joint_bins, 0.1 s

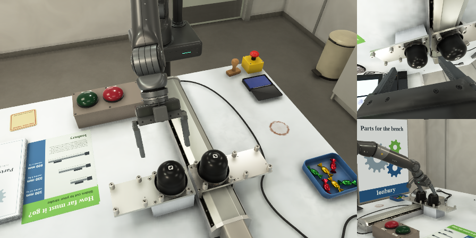R joints 19 42 8 72 6 32 -19, 848 -173 176, 57 0 -82, 0 100 0, 110. Camera 1300 -278 757, -67 21 -72, 30 95 0

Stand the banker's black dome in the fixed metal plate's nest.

127 132 128 124 128 128 128 255
